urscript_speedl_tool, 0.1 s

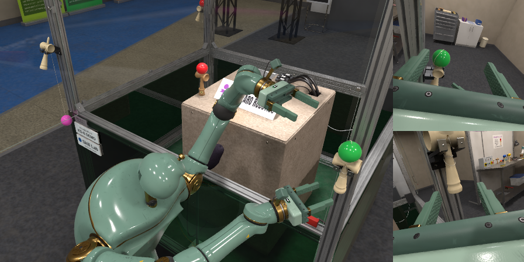R 365 711 757, 94 -19 26, 27 0 -96, 63. L 299 482 850, 67 10 -73, -74 0 -67, 97. Camera 1798, 0 54 84, 100 0 0

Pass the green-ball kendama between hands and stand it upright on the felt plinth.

speedl(in_tool([-0.007, -0.019, 0.100, 0.04, 0.02, 0.04]), a=5) # right
rq_move(116) # right
speedl(in_tool([0.000, -0.001, 0.000, 0.00, 0.00, 0.00]), a=5) # left
rq_move(31) # left
